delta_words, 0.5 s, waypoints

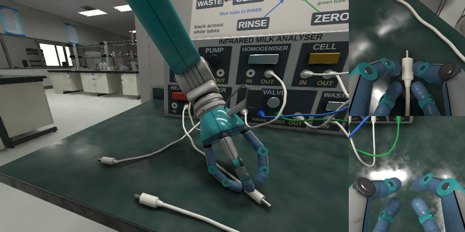R 469 -33 137, 18 82 54, 49 40 -77, 22, tips 0 -18 123, 18 0 123, 0 18 123, -18 0 123. L 117 176 187, 34 71 -62, -38 -50 -78, 21, tips 0 18 123, 18 0 123, 0 -17 122, -17 0 122. Base. Head 19 19. Camera 195, 0 33 95, 100 0 0

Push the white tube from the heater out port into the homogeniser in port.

R away 1 open 1t500500500i500500500m500500500r500500500 L right 0 tipaway 0 open 2t500500500i500500500m500498501r499500501
